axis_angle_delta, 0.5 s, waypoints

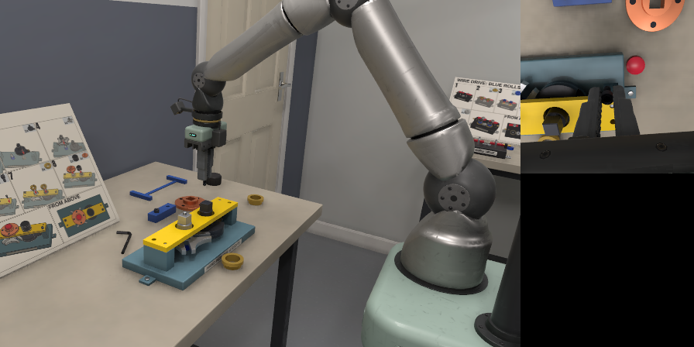R 586 -48 990, 1 0 -100, 0 -100 0, 12. Camera 52 833 1360, 38 -86 -33, -90 -43 8

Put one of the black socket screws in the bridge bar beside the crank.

position: -6.3 -0.3 -0.3; rotation: 0.09 0.99 -0.05 0.4; gripper: 0.8
